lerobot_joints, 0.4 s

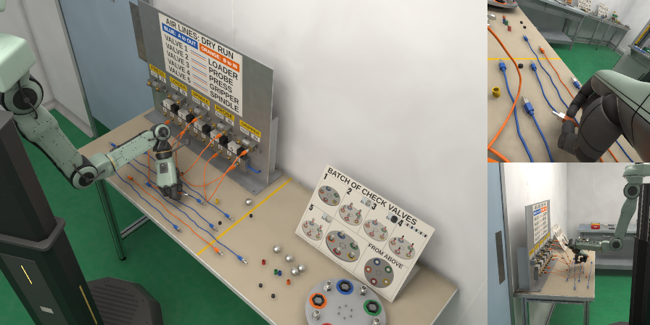R joints 33 8 86 -39 -111 131, 328 -341 31, 0 -26 -97, -98 -19 5, 0, tips 22 41 129, 25 68 131, 8 53 78, -13 51 70. Torso joints 792. Base. Camera -844 -903 1464, 69 18 -70, 25 -97 0
{"j1.pos": 33.3, "j2.pos": 7.9, "j3.pos": 85.5, "j4.pos": -39.4, "j5.pos": -111.0, "j6.pos": 131.5, "grip.pos": 0, "thumb_x.pos": 22.3, "thumb_y.pos": 41.4, "thumb_z.pos": 128.6, "index_x.pos": 24.5, "index_y.pos": 67.5, "index_z.pos": 130.6, "middle_x.pos": 8.1, "middle_y.pos": 52.6, "middle_z.pos": 78.2, "ring_x.pos": -13.4, "ring_y.pos": 50.6, "ring_z.pos": 69.6, "t1.pos": 792.1, "forward.pos": 0.0, "left.pos": 0.0, "turn_left.pos": 0.0}

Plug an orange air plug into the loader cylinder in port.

{"j1.pos": 32.5, "j2.pos": 4.2, "j3.pos": 96.9, "j4.pos": -42.5, "j5.pos": -110.4, "j6.pos": 118.4, "grip.pos": 0, "thumb_x.pos": 23.3, "thumb_y.pos": 50.9, "thumb_z.pos": 124.0, "index_x.pos": 25.8, "index_y.pos": 58.8, "index_z.pos": 126.3, "middle_x.pos": 8.1, "middle_y.pos": 54.1, "middle_z.pos": 76.2, "ring_x.pos": -13.4, "ring_y.pos": 50.9, "ring_z.pos": 68.5, "t1.pos": 792.1, "forward.pos": 0.0, "left.pos": 0.0, "turn_left.pos": 0.0}
